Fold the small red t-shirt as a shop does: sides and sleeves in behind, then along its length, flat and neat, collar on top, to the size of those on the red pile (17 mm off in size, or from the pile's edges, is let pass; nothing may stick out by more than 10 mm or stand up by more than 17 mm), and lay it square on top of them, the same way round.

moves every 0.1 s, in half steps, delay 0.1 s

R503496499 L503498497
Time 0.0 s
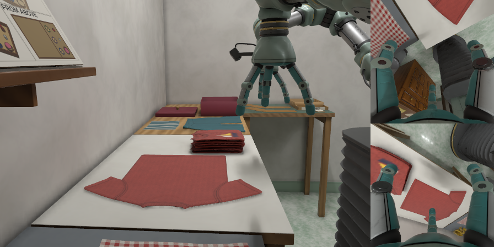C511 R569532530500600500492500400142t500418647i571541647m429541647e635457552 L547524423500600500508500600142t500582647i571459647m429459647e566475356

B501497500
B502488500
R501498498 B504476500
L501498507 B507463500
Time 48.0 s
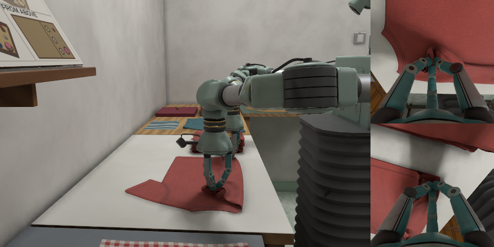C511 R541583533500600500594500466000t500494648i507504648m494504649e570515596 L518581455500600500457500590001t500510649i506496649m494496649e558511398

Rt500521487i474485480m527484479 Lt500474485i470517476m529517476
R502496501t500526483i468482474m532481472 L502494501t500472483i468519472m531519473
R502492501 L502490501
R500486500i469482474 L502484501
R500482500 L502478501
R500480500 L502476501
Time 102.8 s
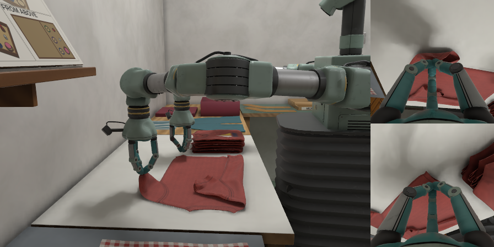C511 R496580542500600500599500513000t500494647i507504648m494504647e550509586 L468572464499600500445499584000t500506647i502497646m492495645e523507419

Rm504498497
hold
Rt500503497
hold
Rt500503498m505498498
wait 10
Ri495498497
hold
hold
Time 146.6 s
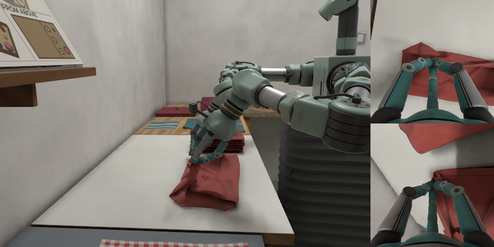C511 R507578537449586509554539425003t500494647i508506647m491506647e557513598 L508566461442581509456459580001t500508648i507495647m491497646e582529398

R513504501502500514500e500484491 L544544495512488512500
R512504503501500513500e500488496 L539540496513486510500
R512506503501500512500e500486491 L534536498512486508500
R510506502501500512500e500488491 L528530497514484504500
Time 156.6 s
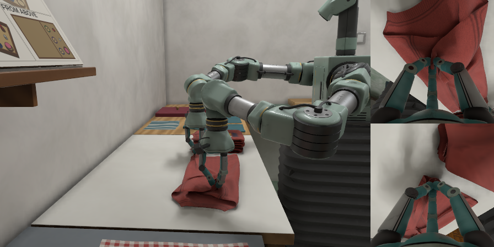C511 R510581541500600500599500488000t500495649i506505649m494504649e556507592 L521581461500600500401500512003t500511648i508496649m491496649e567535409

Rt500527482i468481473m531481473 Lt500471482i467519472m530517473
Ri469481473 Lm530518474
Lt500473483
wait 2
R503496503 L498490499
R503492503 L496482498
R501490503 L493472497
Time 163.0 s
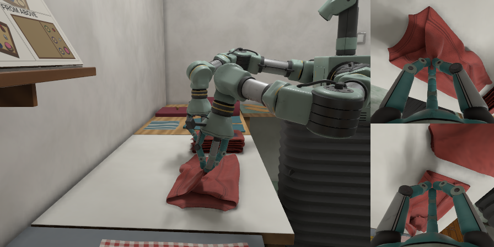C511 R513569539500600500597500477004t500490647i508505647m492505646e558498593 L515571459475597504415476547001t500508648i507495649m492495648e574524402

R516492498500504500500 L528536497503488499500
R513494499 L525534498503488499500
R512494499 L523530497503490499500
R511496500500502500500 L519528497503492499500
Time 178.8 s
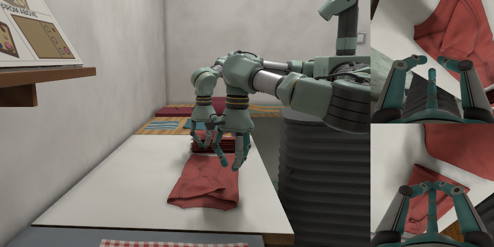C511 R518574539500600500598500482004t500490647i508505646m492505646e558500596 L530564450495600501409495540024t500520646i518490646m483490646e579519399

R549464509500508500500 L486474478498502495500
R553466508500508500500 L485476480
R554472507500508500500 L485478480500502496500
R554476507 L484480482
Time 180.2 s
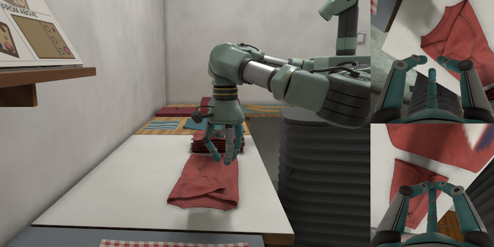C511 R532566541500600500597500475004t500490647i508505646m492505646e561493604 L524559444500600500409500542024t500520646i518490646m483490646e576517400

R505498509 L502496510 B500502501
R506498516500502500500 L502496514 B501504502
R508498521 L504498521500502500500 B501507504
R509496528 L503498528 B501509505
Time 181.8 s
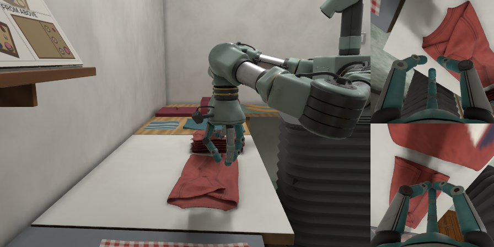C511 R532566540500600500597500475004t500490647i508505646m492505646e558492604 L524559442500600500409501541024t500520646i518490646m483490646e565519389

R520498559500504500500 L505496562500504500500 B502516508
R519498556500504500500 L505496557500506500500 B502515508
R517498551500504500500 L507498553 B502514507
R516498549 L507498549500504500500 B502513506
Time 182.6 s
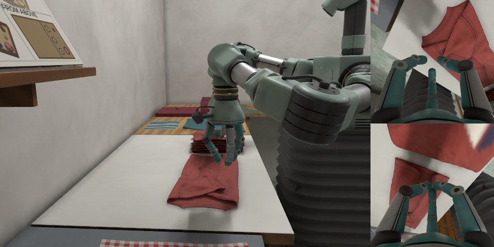C511 R532566541500600500597500475004t500490647i508505646m492505646e559492605 L525559443501600500409501541024t500520646i518490646m483490646e555520384

R508496517 L503496519 B501504502
R505498513
hold
hold
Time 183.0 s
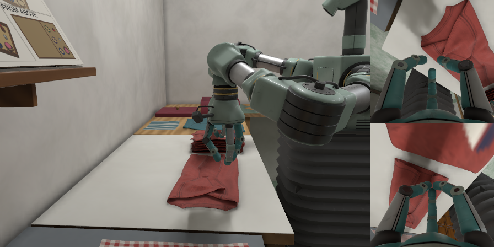C511 R532566541500600500597500476004t500490647i508505646m492505646e559492605 L524559444501600500409501541024t500520646i518490646m483490646e554520384

hold
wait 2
R507498499t500494500i505503500m495503500 L495498515500504500500t500504500i503498500m496498500
R510498498t500486500i513507500m488507500 L491498531500506500500
R515498496 L482498549500510500500
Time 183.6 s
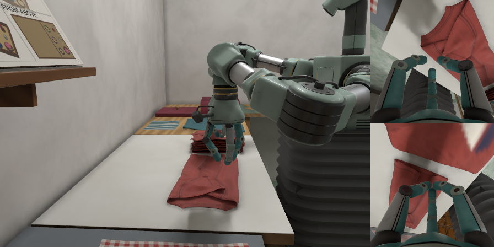C511 R533566542500600500597500475009t500487647i510506646m490506646e560492605 L524559445501600500409501542028t500522646i519489646m481489646e552520385

R517500497 L479498561500512500500
R519500496 L475498572500516500500
R520502494i501501500 L472500577499518502500
R522502495 L471502585499520502500
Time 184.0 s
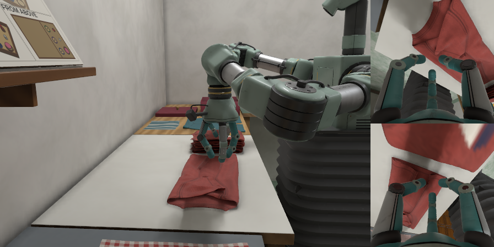C511 R535567541500600500597500475032t500476647i521512646m480512646e560492605 L521559454501600500412501548032t500524646i521488646m479488646e546520394

R523502493 L470504592501520503500
R523504493 L469506600502522501500
R523504493 L469506604502524501500
R523506493 L471508610500524500500
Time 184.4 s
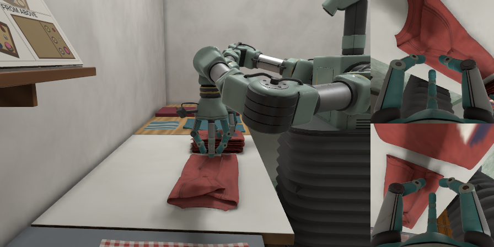C511 R538567540500600500597500475032t500476647i521512646m480512647e559493605 L515560468501600500418501557032t500524646i521488646m479488646e538519406

R523508493 L471510614499526502500e457502606
R523510493500502500500 L472510617501526503500e462504610
R523510493 L476512618501528503500e467510612
R520510494 L478512619502526501500
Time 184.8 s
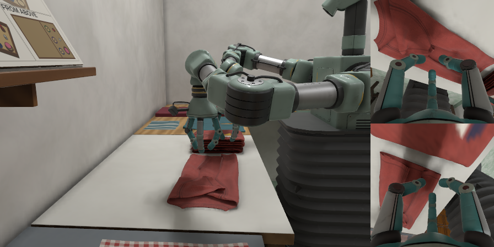C511 R541569539500600500597500475032t500476647i521512646m480512647e559494605 L511562483500600499425501567032t500524646i521488646m479488646e533519419

R520510494 L479514620502526501500
R518512495 L481516621500526500500
R517512497 L483516622502526501500
R514512498 L486518621499524502500
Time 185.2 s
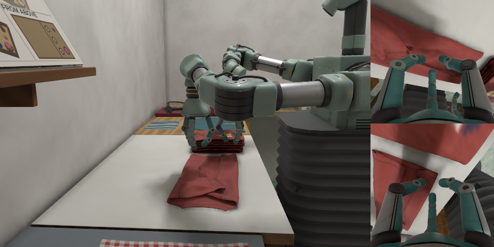C511 R544571538500600500597500475032t500476647i521512646m480512647e558495605 L507564501501600500435501576032t500524646i521488646m479488646e529520436

R514512498 L486518619501522503500
R512512499 L489520613501522503500
R510514498 L490522605502520501500
R508514497 L495524594502520501500e516516606
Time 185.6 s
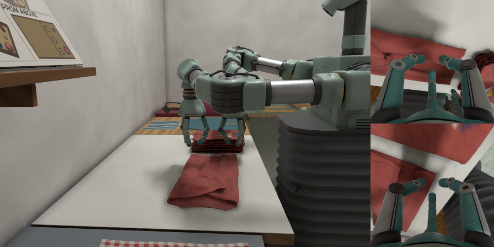C511 R546573538500600500597500475032t500476647i521512646m480512647e558497605 L504568522500600499447501585032t500524646i521488646m479488646e529519459

R508514497 L497526584502518501500e519516596
R508514497 L501528572502516501500
R505514498 L504530561501512503500
R505512498 L505534548
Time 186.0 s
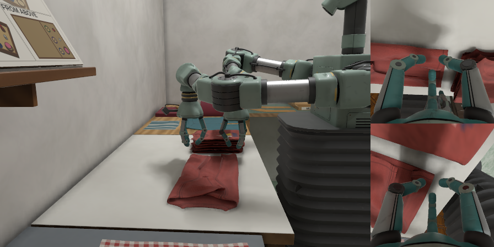C511 R546575538500600500597500475032t500476647i521512646m480512647e557498604 L504571534501600500454500589032t500524646i521488646m479488646e531520470

R503508497 L505534537
R503506497 L505526524
hold
hold
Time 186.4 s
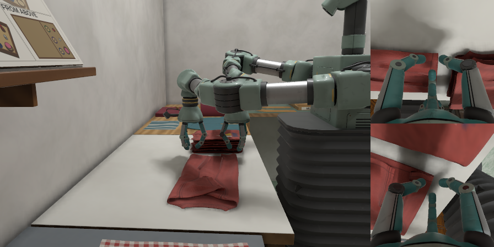C511 R547577538500600500597500475032t500476647i521512646m480512647e557500604 L504577541500600500457500590032t500524646i521488646m479488646e534523477

hold
hold
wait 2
R502498496 L502498495
hold
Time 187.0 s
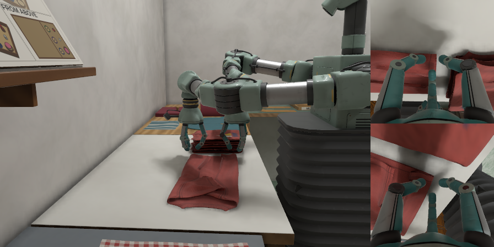C511 R547578538500600500597500475032t500476647i521512646m480512647e557500604 L504578542500600500457500590032t500524646i521488646m479488646e534524477

R501498494 L501498494
hold
hold
hold
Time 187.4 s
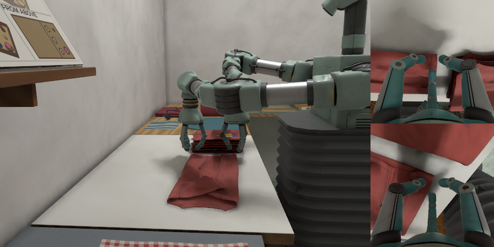C511 R547578537500600500597500475032t500476647i521512646m480512647e557500604 L504578541500600500457500590032t500524646i521488646m479488646e533524477

hold
R503502499 L503502497
R503510499 L503510497
R503518499 L502518496
R502524496 L502524496501502498500
R502528496503500499500 L502526496
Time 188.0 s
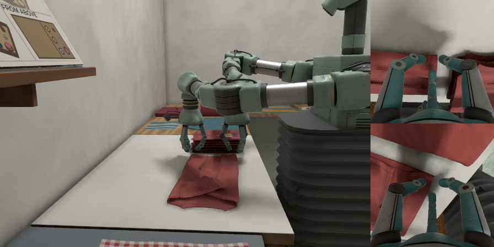C511 R547579537500600500597500475032t500476647i521512646m480512647e556501604 L504579541500600500457500590032t500524646i521488646m479488646e534525477

R502528496 L502528495
R503526497 L502526496
R503522499 L502520496
L502512496
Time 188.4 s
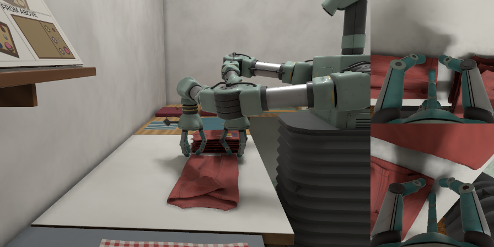C511 R547584537500600501597500475032t500476647i521512646m480512647e555504603 L504584541501600500458500591032t500524646i521488646m479488646e534527477

L503506497
hold
hold
hold
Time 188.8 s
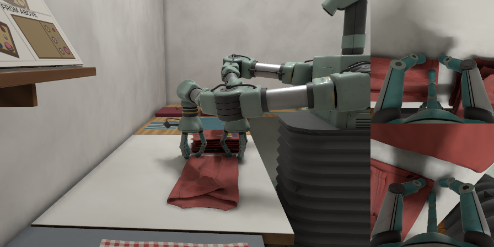C511 R547585537500600501597500475032t500476647i521512646m480512647e555505603 L504585541500600500458500591032t500524646i521488646m479488646e534529477

Lm500500501
R502500496 L501500498
R502502496
L501502498
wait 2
Rt500505500i496498500m504497500 L503500497t500495500i496502500m504502500
R500500500
R498500499t500505500i496497500m504497500 L506500496t500495500i496502500m504502500
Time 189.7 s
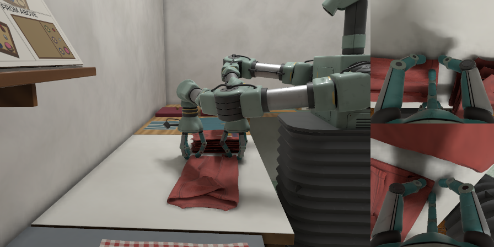C511 R547586537500600501597500475028t500478647i519511647m481511647e555505602 L504586541501600500458500591028t500522646i519489646m481489646e534529477

R498502499t500505500i496497500m504498500 L506502496t500495500i496502500m504502500
R496502498t500505500i496497500m504498500 L508502497t500495500i496502500m504502500
R496502498t500505500i496498500m504498500 Lt500495500i496502500m504502500
R496502498t500505500i496498500m505497500 L506502496t500495500i496503500m504502500
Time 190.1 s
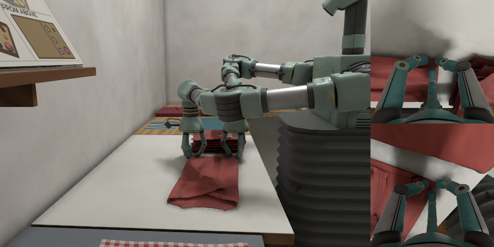C511 R546586537500600501597500475017t500484647i515508647m486508647e555505603 L505586541501600500458500591018t500515647i515491647m484491646e534529476

R496502498t500505500i496498500m505497500 L506502496t500495500i496503500m504502500
R498504499t500505500i496497500m505497500 L506504496t500495500i496503500m504502500
R498504499t500500499i495497500m505497500 L506504496t500495500i495503500m504502500
R498504499t500499500i495497500m506497500 L506504496t500495500i495502500m502501500
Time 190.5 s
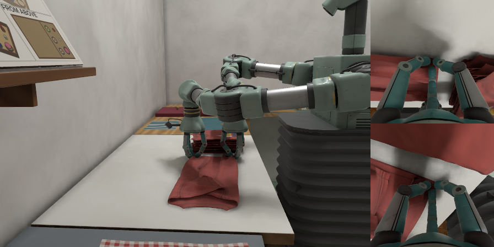C511 R545586537500600501597500475008t500489647i511506647m490506647e555505602 L506586541501600500458500591009t500510647i511494647m487492646e534529476

R496502498i495497499m506496499 L506502496t500495500i494503499m499500500
R496502498i494496499m507495498 L506504496t500494499i493503499
Ri493496499m504498498 Lt500493499i493504499
R498504499 Lt500495499i497502499
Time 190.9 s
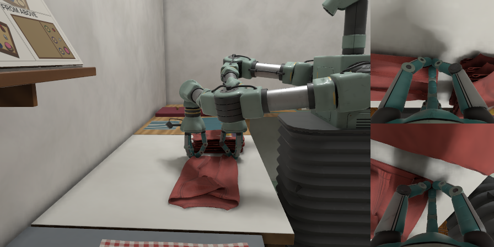C511 R544586537500600501597500475005t500488646i508504648m491505649e555505602 L506586540500600500458500591004t500506648i508495648m487493646e534529475

Rt500503499i492496496m510494495 Lt500489494i487508492m511506495
Rt500512494i482490487m522488486 Lt500482488i477514482m522512487
Rt500519489i474485478m531483477 Lt500477483i470518474m528516480
Rt500521487i471485475m534482473 Lt500477484i471517475m526515481
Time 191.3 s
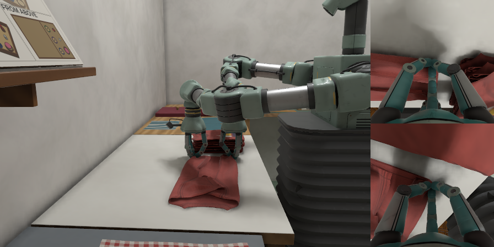C511 R544586537500600501597500475000t500490645i505501647m491504649e555505602 L506586540500600500458500591000t500503647i506495647m491494645e534529475

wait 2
Ri473486477
hold
R501498498 L503498497
R500492496500502500500 L504492495
R499486493 L503484493
R498478490 L502478490499498502500
R498470486 L502470486
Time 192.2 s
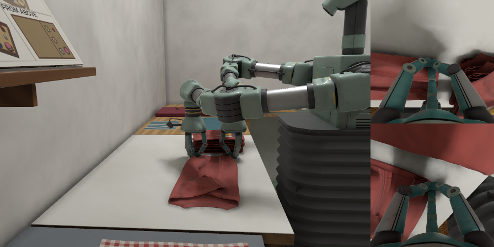C511 R544585537500600500597500474000t500491645i505501647m492503649e555505602 L507585540500600500458500591000t500502646i506495648m491494645e533529474

R497466481502500501500 L501466483502498501500
R496464479504500502500 L503464479504500500500
R495464476506500501500 L502462477505500498500
R497464472506500501500 L501462474507500499500
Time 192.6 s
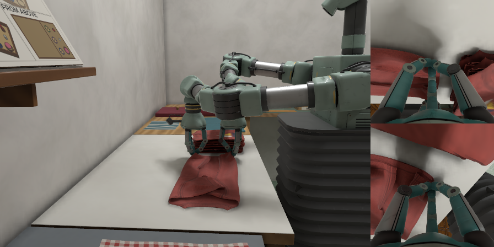C511 R543580535500600501597500474000t500491645i505501647m492503649e553501599 L507580538500600501457499590000t500502646i506495648m491494645e532526471

R496462470507500499500 L498462471
R497464468507500499500 L499464469507500499500
R498466466507500499500 L499466469
R498470466 L499470469507500499500
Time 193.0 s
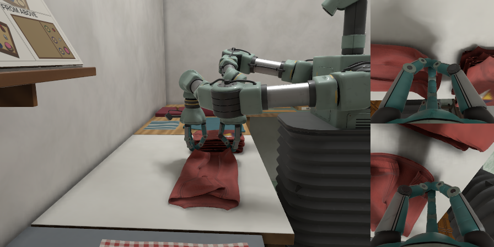C511 R542575530501600505597501474000t500491645i505501647m492503649e551497593 L506575534500600504457496590000t500502646i506495648m491494645e530524465

R499472467504500500500 L499472469
R500476470504500500500 L500476471504500500500
R499480473504500500500 L501478474504500500500
R499486478 L500484480
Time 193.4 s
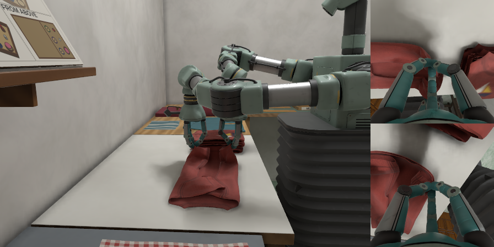C511 R542572526501600507597501474000t500491645i505501647m492503649e550495589 L506572530501600507457494590000t500502646i506495648m491494645e529523461

hold
hold
hold
hold
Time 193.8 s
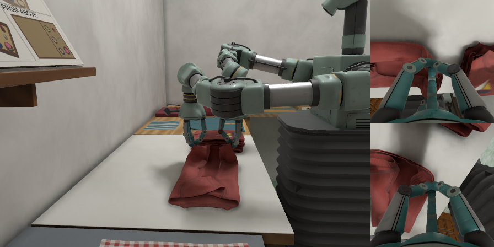C511 R541570524501600508597501474000t500491645i505501647m492503649e549493586 L505570528501600508457493590000t500502646i506495648m491494645e529522458

hold
R501490492502500501500 L501490492502500501500
R503482484504500500500 L498482484
R501472474 L498474475504500500500
R501468468506500501500 L496468470506502501500
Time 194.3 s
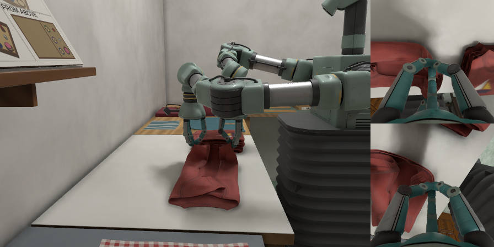C511 R541569523501600509597502474000t500491645i505501647m492503649e549493585 L505569527501600509457493590000t500502646i506495648m491494645e529522457

R499462462506500501500 L494462464509502500500
R498458460509502500500 L493458462509502500500e498492455
R498454455509502500500 L493454457509502500500e499490453
R500452452509502500500 L494452454509502500500e500490452
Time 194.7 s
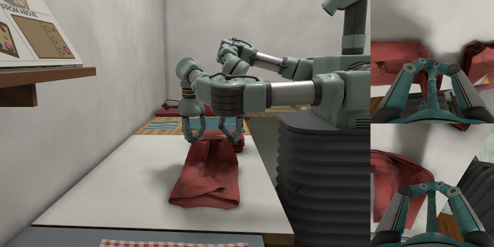C511 R541564518501599512597503474000t500491645i505501647m492503649e548489578 L504564522501599512458489590000t500502646i506495648m491494645e528520451

R499448447511500500500 L493448451509502500500e501486448
R498446445511500500500 L492446448511502500500
R497446442512500499500 L493446447512502499500
R497446442512502499500 L493444447512502499500
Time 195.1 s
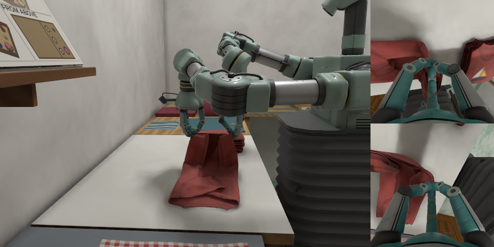C511 R540556510501598519596504474000t500491645i505501646m492503649e548481565 L503556514501598518459484590000t500502646i506495648m491494645e528518440

R497446442512502499500 L493444447512502499500
R498446445511504500500 L495446447512502499500
R497448444511502500500 L495448447511502500500
R498450446511502500500 L497450448511502500500
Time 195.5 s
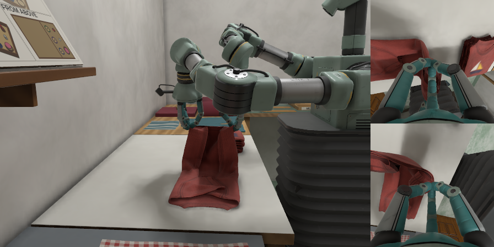C511 R540549502502597524596505473000t500491645i505501646m492503649e550477555 L501549507502597523459479589000t500502646i506495648m491494645e529515434

R497454448511502500500 L495452452511504500500
R497456453511502500500 L496456455511502500500
R497460457509502500500 L496460459509502500500
R497462462508502501500 L499464462509502500500
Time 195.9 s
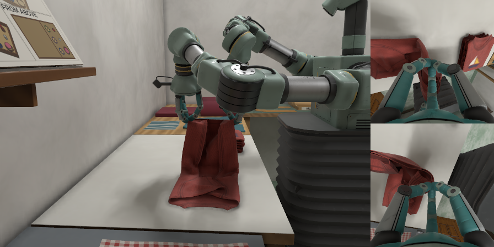C511 R539541493503595530596506472000t500491644i504501646m492503649e554471541 L500541499502595530461473588000t500502646i506495648m491494645e531512424

R499468467506502501500 L499466469
R500472471506502501500t500517490 L501472474506502501500
Rm529482474 L501480483
hold
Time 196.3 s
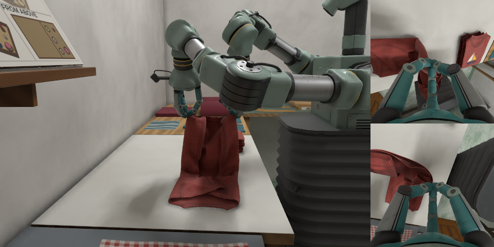C511 R538537488503594533595507471000t500492644i503501646m495505648e556469535 L500537494503594533462470587000t500502646i506495648m491494645e532511421

hold
R502496501
hold
hold
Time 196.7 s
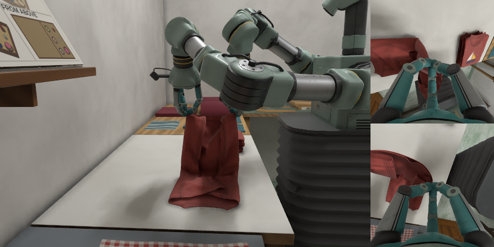C511 R538536487503594535595508471000t500492644i504501646m495505648e557469533 L500536493502594534462469587000t500502646i506495648m491494645e533510420

hold
hold
R503498503 L503498503
R502498505 L504498506
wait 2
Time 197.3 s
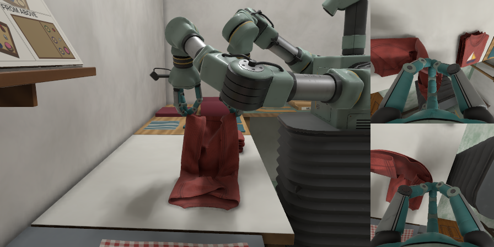C511 R538536487503594535595508471000t500492644i504501646m495505648e557469533 L500536493503594534462469587000t500502646i506495648m491494645e533511420

R503498503
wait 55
R503498503
L503496503 B500501500
R504498506 L504496506 B500502500
R505498509 L503496508 B500503500
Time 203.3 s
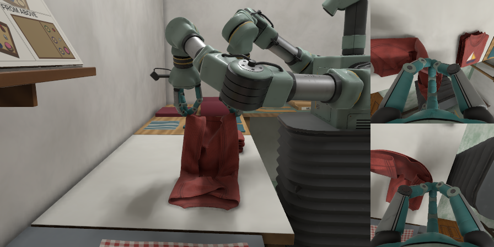C511 R538536487503594535595508471000t500492644i504501646m495505648e557469533 L500536493503594534462469587000t500502646i507495648m491494645e533511420

R504498511 L502498510 B500504500
R504496515 L503498512 B500505500
R503496517 L504498515 B500506499
R503496517 L505498518 B500507499
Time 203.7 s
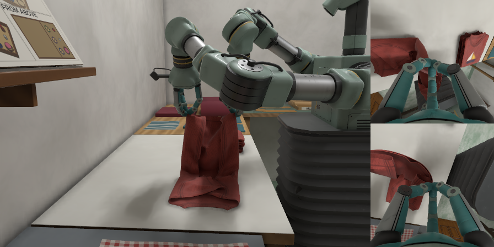C511 R538536487503594535595508471000t500492644i504501646m495505648e557468533 L500536493503594534462469587000t500502646i507495648m491495645e532510419

R504498519 L504498519 B499508500
R504498521 L505498522 B499509500
R505498524 L505496524e494510524 B500510500
R506496527 L506496527e492508527 B500511499
